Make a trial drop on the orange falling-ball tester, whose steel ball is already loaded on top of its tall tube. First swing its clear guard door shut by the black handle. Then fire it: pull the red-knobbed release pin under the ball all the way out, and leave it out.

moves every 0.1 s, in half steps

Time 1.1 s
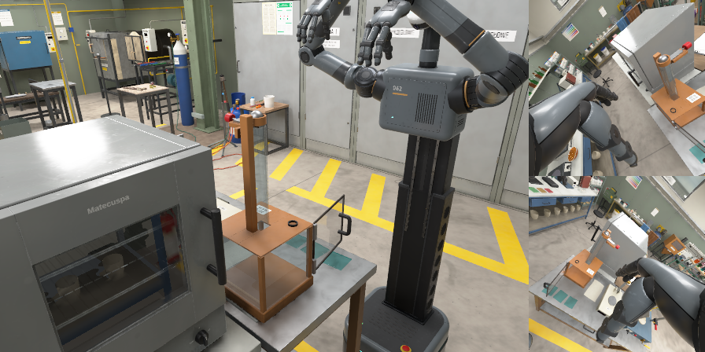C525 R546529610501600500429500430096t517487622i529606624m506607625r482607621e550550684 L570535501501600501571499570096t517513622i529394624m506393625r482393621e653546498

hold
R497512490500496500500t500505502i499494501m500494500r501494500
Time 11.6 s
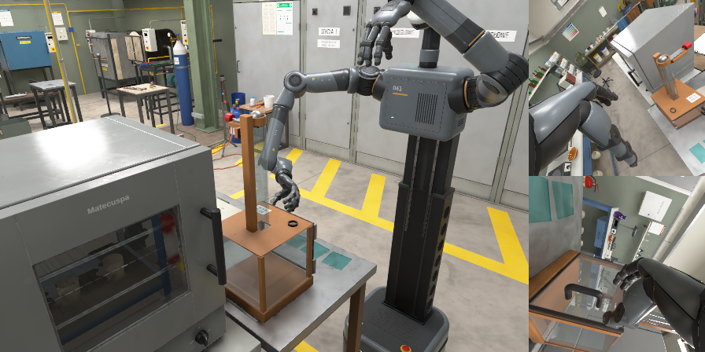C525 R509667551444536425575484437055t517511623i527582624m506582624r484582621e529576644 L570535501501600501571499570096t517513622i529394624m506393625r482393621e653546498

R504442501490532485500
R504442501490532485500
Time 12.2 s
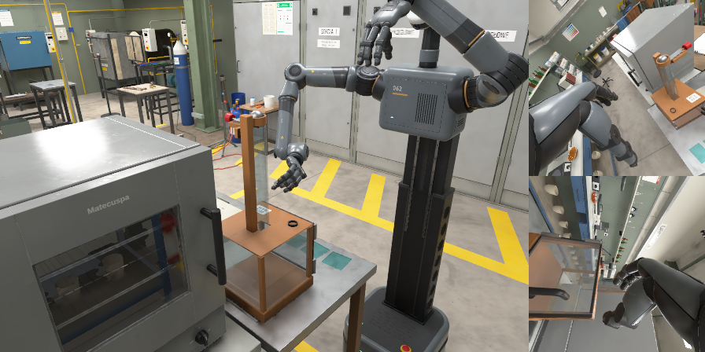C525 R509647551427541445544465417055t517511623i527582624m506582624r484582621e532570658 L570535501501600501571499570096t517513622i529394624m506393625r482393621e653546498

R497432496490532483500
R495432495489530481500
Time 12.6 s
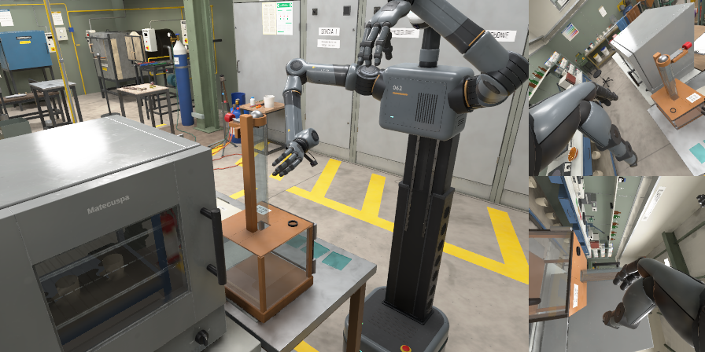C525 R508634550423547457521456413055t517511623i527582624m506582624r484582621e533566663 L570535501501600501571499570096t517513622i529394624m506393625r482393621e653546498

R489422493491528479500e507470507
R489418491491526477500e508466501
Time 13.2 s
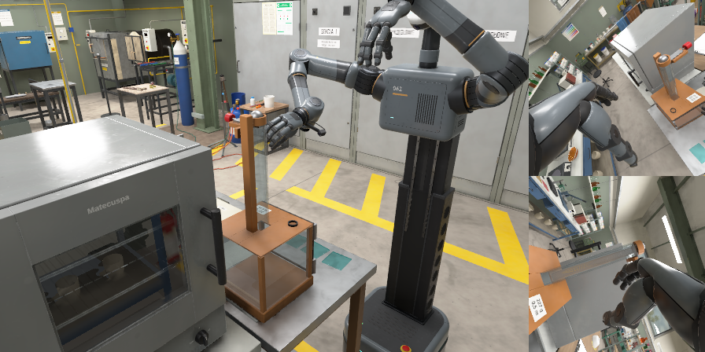C525 R502605547429566475479447418055t517511623i527582624m506582624r484582621e536556665 L570535501501600501571499570096t517513622i529394624m506393625r482393621e653546498

R470410488492516469500
R466412487492514469500
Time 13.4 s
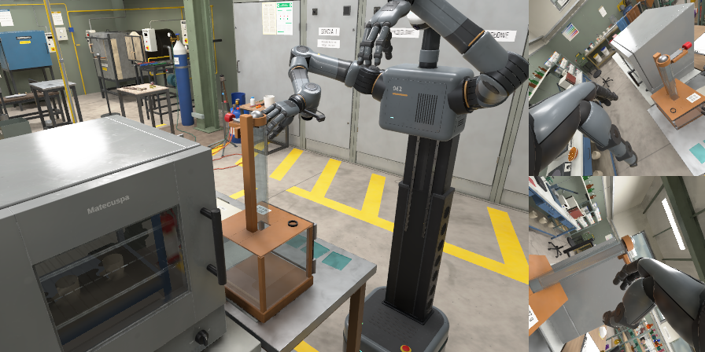C525 R499595546436573478468448421055t517511623i527582624m506582624r484582621e537553665 L570535501501600501571499570096t517513622i529394624m506393625r482393621e653546498

R464416485492512469500e507464489
R461420483492508469500
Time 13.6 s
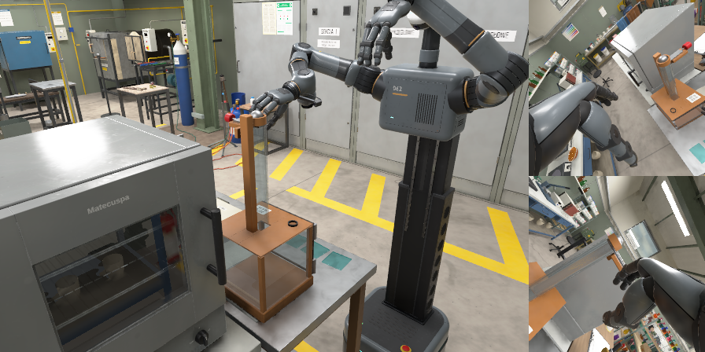C525 R495586544444580478458450425055t517511623i527582624m506582624r484582621e538549664 L570535501501600501571499570096t517513622i529394624m506393625r482393621e653546498

R457426482491506467500
R455432482491504467500
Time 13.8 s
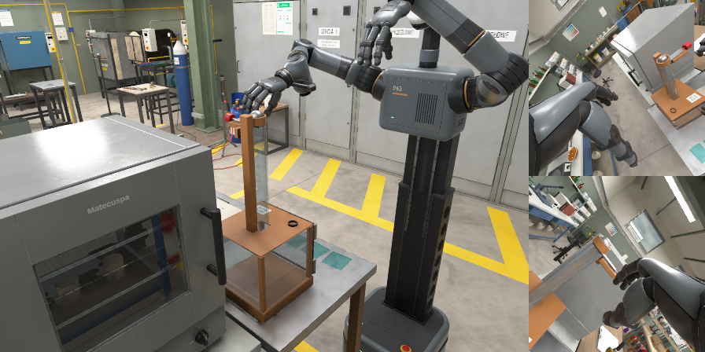C525 R491578542454586477450453427055t517511623i527582624m506582624r484582621e538546662 L570535501501600501571499570096t517513622i529394624m506393625r482393621e653546498

R453440478489502467500
R450448477487500465500
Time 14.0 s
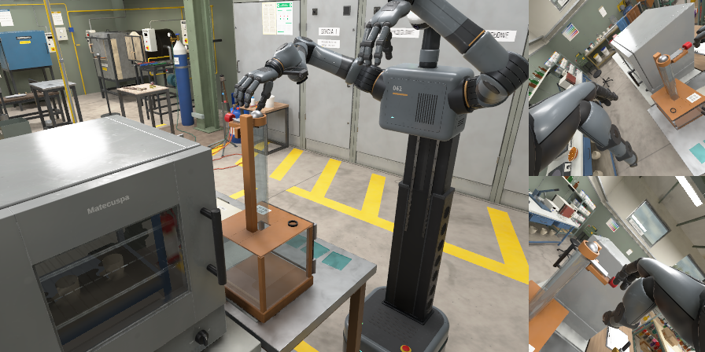C525 R487573541462589475445456429055t517511623i527582624m506582624r484582621e538544658 L570535501501600501571499570096t517513622i529394624m506393625r482393621e653546498

R448458473485498466500
R449470471483496468500
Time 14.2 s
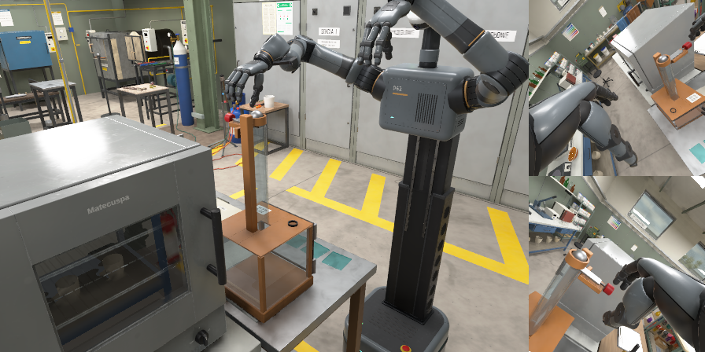C525 R482568538474592471440461430055t517511623i527582624m506582624r484582621e537542654 L570535501501600501571499570096t517513622i529394624m506393625r482393621e653546498

R455490470484498472500e494492454
R464506471486498476500e492500457
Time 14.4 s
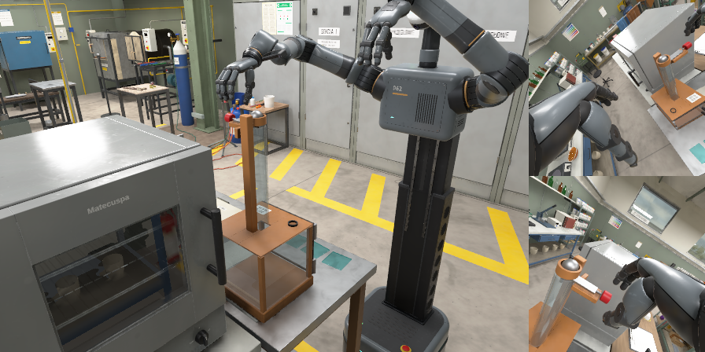C525 R476566533488592464436465432055t517511623i527582624m506582624r484582621e537541648 L570535501501600501571499570096t517513622i529394624m506393625r482393621e653546498

R476516475490498485500
R485524482495500491500
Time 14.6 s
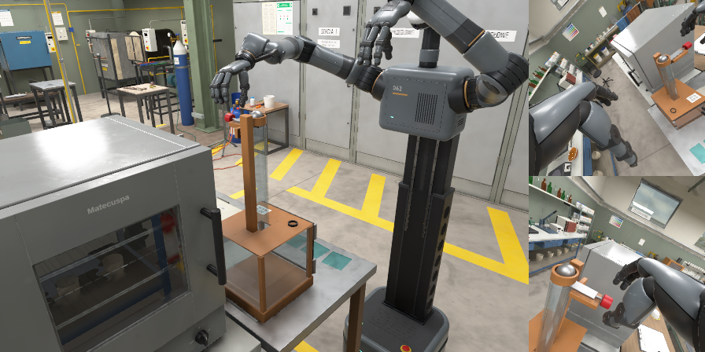C525 R474566531494592461434466433055t517511623i527582624m506582624r484582621e536542645 L570535501501600501571499570096t517513622i529394624m506393625r482393621e653546498

R493516491
hold
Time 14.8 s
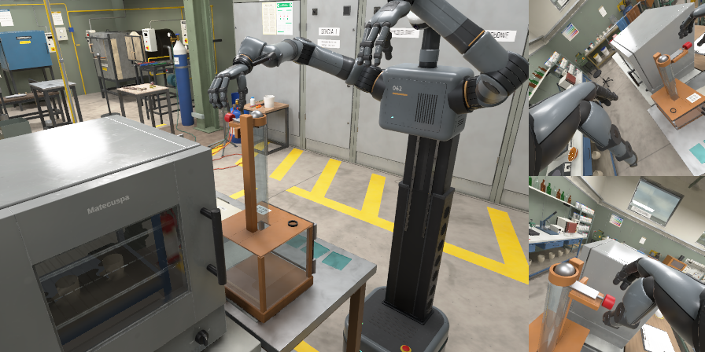C525 R472569529496591459433468433055t517511623i527582624m506582624r484582621e535543643 L570535501501600501571499570096t517513622i529394624m506393625r482393621e653546498

hold
hold
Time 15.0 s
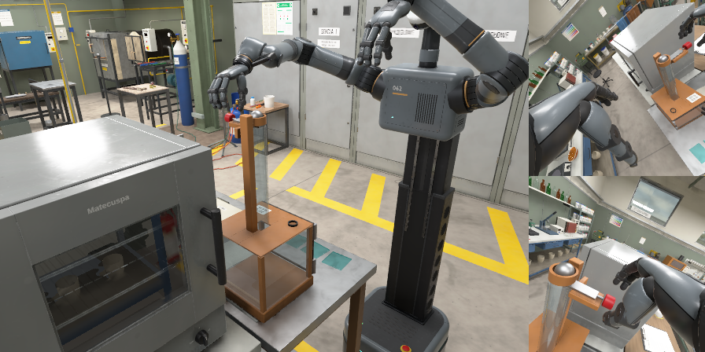C525 R472569529496591459433467433055t517511623i527582624m506582624r484582621e535543643 L570535501501600501571499570096t517513622i529394624m506393625r482393621e653546498

hold
hold
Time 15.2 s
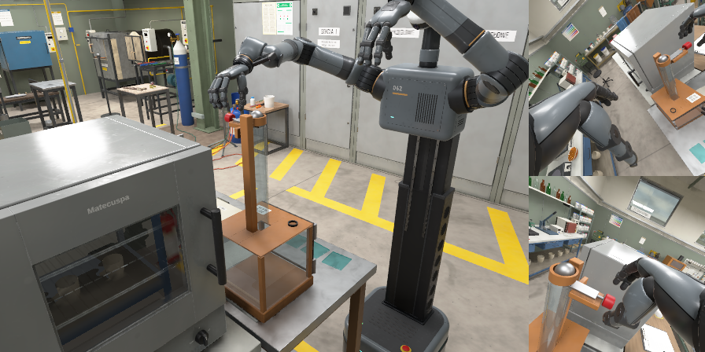C525 R472569529496591459433467433055t517511623i527582624m506582624r484582621e535543643 L570535501501600501571499570096t517513622i529394624m506393625r482393621e653546498

R497510494t500503500i500498500r500499500
R494520489t500508500i500496500m500498500r500496500
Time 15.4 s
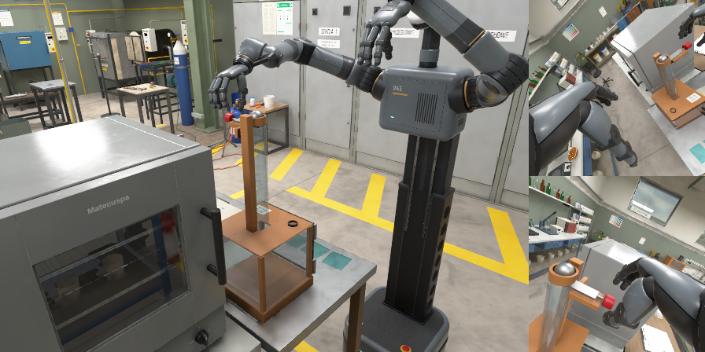C525 R472570528496591459433467433055t517511623i527582624m506582624r484582621e535544643 L570535501501600501571499570096t517513622i529394624m506393625r482393621e653546498

R496524486t500504500m500496500
R498524488t500505500i500497500m500498500r501494500
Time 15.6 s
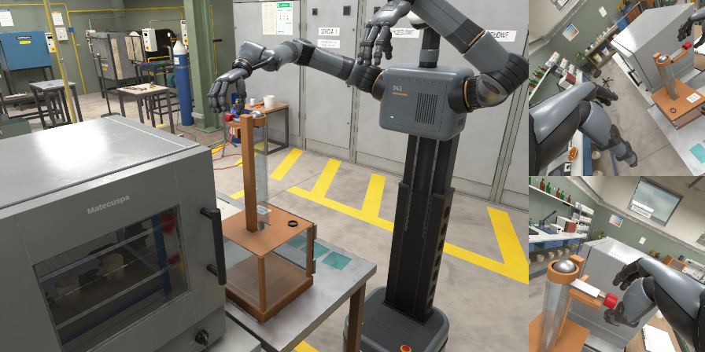C525 R472573527496591459433467433048t517516623i526579624m506580624r485579621e535544641 L570535501501600501571499570096t517513622i529394624m506393625r482393621e653546498

R499520492t500501500m500499500r500498500
R499514494t500506500i499493500m500494500r501494500
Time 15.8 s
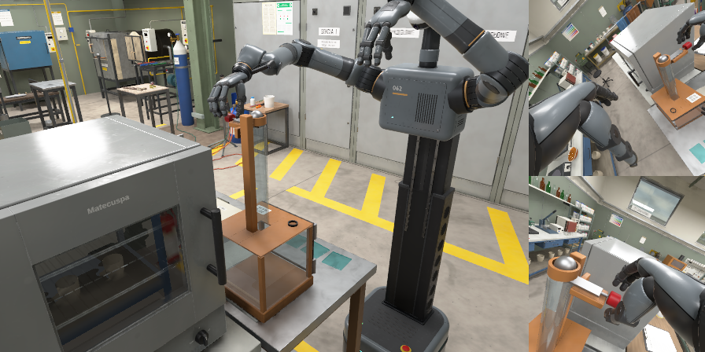C525 R472575526496591460433467433046t517517623i526578624m506579624r485577621e534545641 L570535501501600501571499570096t517513622i529394624m506393625r482393621e653546498

R499510496t500510500i499489500m500488500r501490500
R500506498t500511500i499489500m500488500r501488500
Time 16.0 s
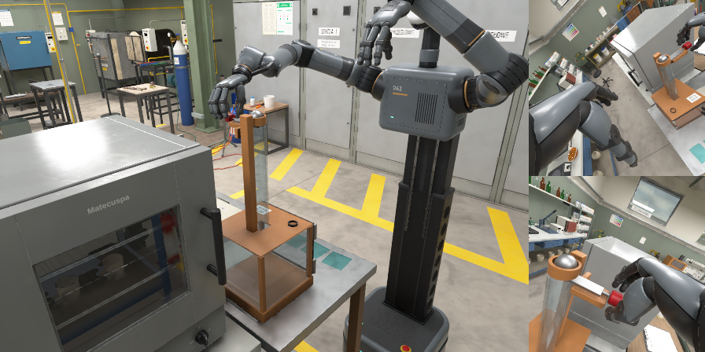C525 R471576525496591459433467433040t517519623i526574624m506576624r485574621e534546640 L570535501501600501571499570096t517513622i529394624m506393625r482393621e653546498

Rt500510500i499489500m500488500r501489500
Rt500499500i500501500m500501500r500497500
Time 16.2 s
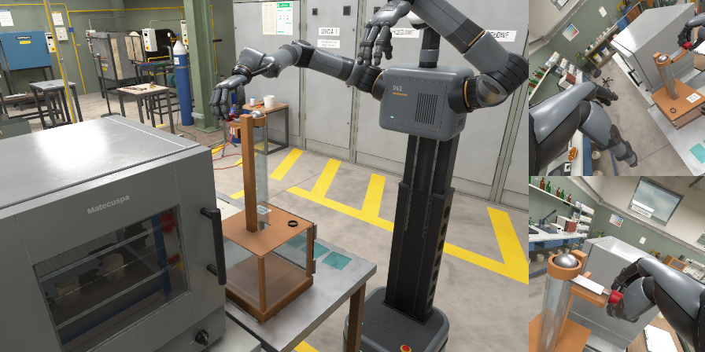C525 R471576525496591459433467433024t517526624i525567625m506567625r486564621e534546640 L570535501501600501571499570096t517513622i529394624m506393625r482393621e653546498

Rt501505498i500498499m500501499
Rt502512496i500494498m500499498
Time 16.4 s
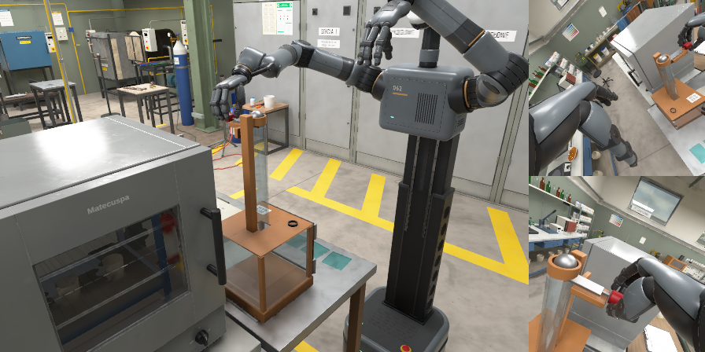C525 R471576525496591459433467433026t517526623i525568624m506568624r486564621e534546640 L570535501501600501571499570096t517513622i529394624m506393625r482393621e653546498

Rt502515496i499492498m500496499
R495500505i499492498
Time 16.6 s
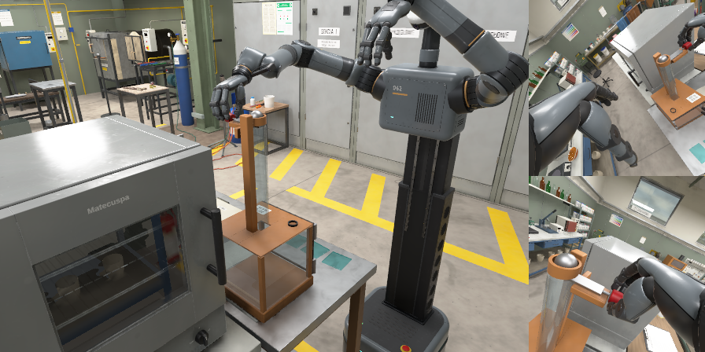C525 R471577525496591459433467433023t517528623i525567624m506568624r486565621e534546640 L570535501501600501571499570096t517513622i529394624m506393625r482393621e653546498

R489498512t501515496i499489497m500495499r500498500
R481498521r500497500
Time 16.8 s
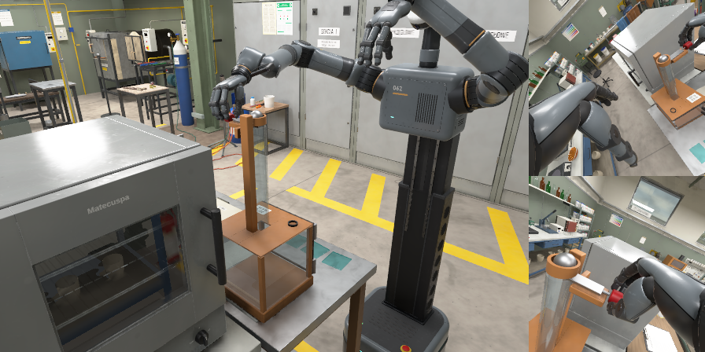C525 R471577526496591459433467433023t517528623i525567624m506567624r486564621e534546640 L570535501501600501571499570096t517513622i529394624m506393625r482393621e653546498

R473500526m500494498
R472500530
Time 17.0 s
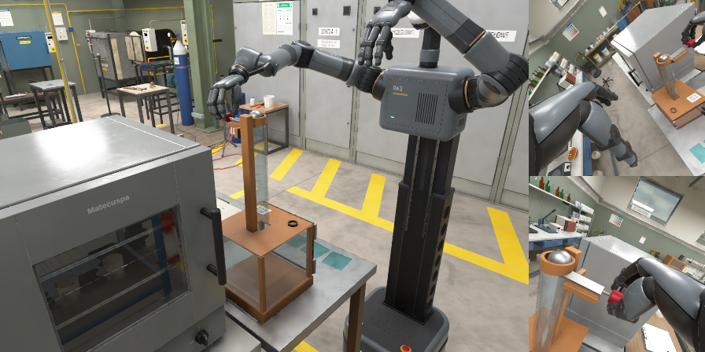C525 R469577528496591459433467433022t517528623i525567624m506567624r486562621e534547641 L570535501501600501571499570096t517513622i529394624m506393625r482393621e653546498

R474500528
R479500521
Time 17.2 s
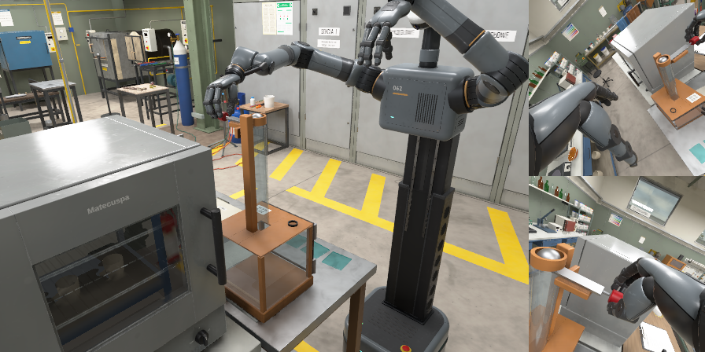C525 R465577532496591459433467433022t517528623i525567624m506567624r486562621e534547642 L570535501501600501571499570096t517513622i529394624m506393625r482393621e653546498

R488500514
R489500512e502496502
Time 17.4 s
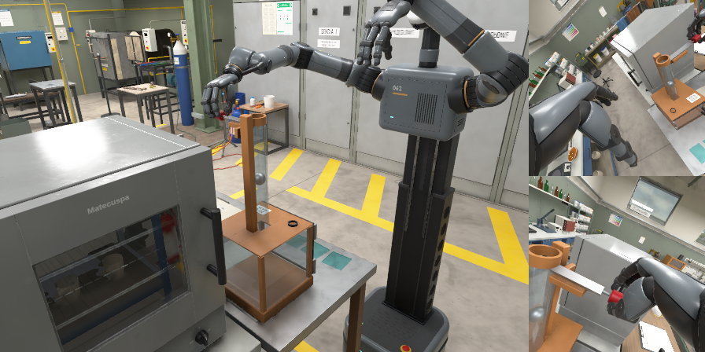C525 R463577533496591459433467433022t517528623i525567624m506567624r486562621e533548643 L570535501501600501571499570096t517513622i529394624m506393625r482393621e653546498

R491500509
hold
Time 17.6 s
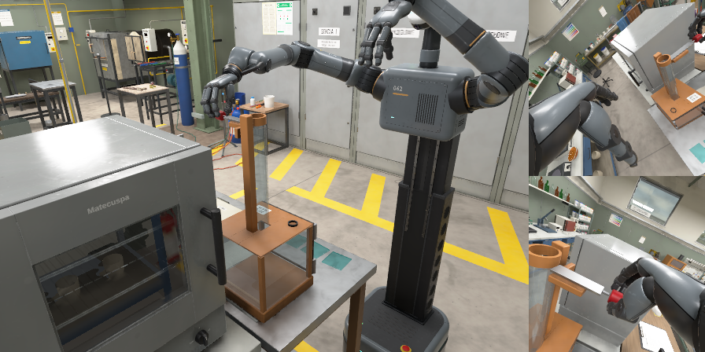C525 R463577533496591459433467433022t517528623i525567624m506567624r486562621e534547643 L570535501501600501571499570096t517513622i529394624m506393625r482393621e653546498

hold
hold
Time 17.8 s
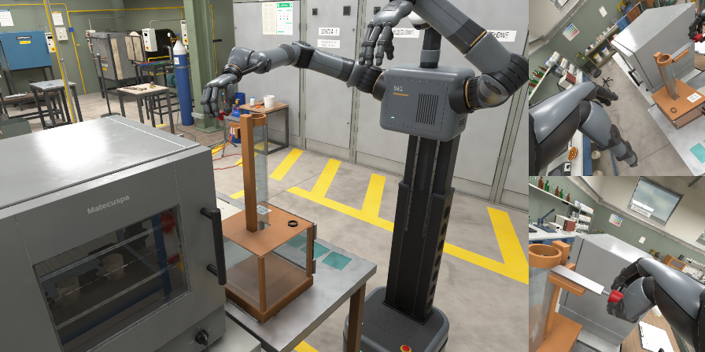C525 R463577533496591460433467433022t517528623i525567624m506567624r486562621e534547643 L571535501501600501571499570096t517513622i529394624m506393625r482393621e653546498

R491500509
hold
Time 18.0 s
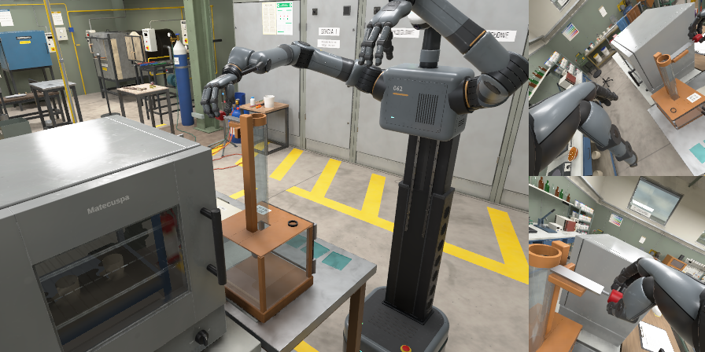C525 R463577533496591459433467433022t517528623i525567624m506567624r486562621e534547643 L570535501501600501571499570096t517513622i529394624m506393625r482393621e653546498

Rt500510498i500494499m500497499
R491498509t500502500i500499500m500499500
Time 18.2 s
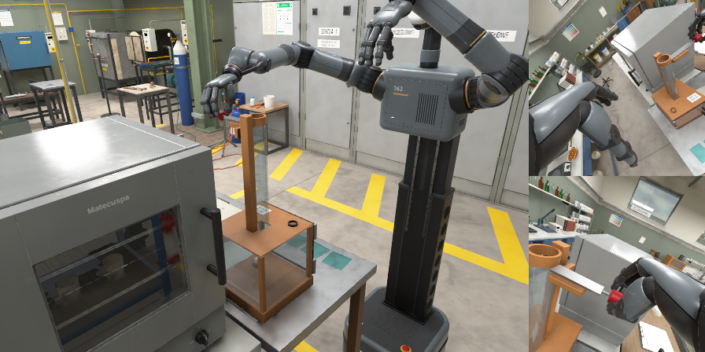C525 R463577533496591459433467433023t517528623i525567624m506567624r486562621e534547643 L570535501501600501571499570096t517513622i529394624m506393625r482393621e653546498

R491498511t500499500i500501500m500501500r500501500
Rt500499500i500501500m500502500r500502500
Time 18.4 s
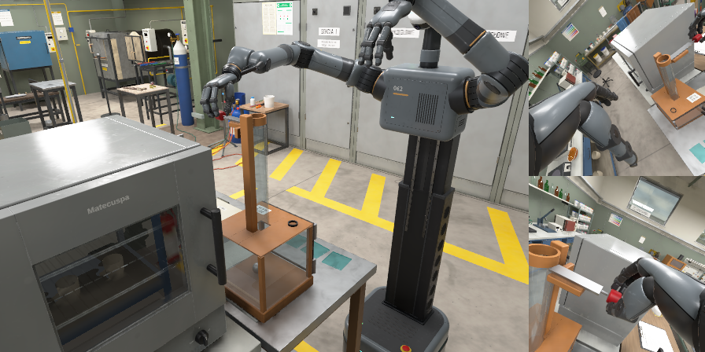C525 R463576534496591460433467433025t518527623i525568625m506568624r486562621e534547643 L570535501501600501571499570096t517513622i529394624m506393625r482393621e653546498

R497496505t500498500i500502500m500502500r500503500
Rt500497500i500502500m500503500r500503500
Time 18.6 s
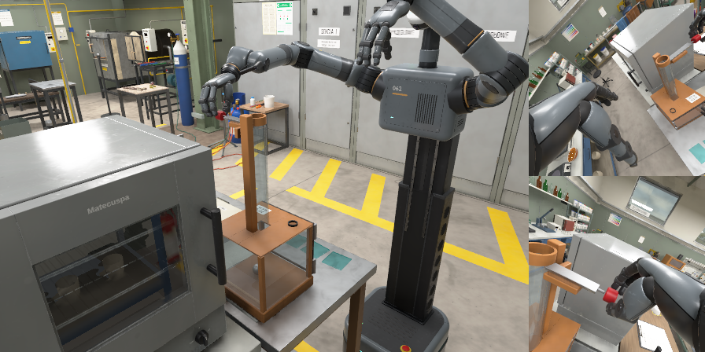C525 R462576535496591459433467433026t518526623i526569625m506568624r486563621e534547643 L569535502501600501571499570096t517513622i529394624m506393625r482393621e652546498

R504492499t499492500i501507500m500507500r499510500
R508484503t499487500i501512500m500512500r498517500
